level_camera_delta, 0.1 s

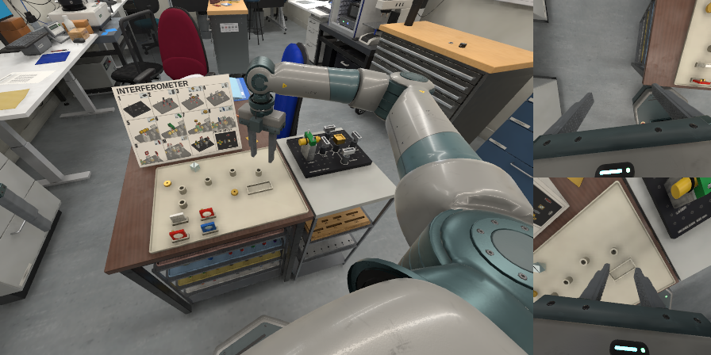R -13 467 524, 0 100 0, 90 0 -44, 54. L -541 402 191, 0 100 0, 87 0 50, 128. Camera 1338, 0 74 67, 100 0 0

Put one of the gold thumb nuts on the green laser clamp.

R461512473500479501495 L500500500
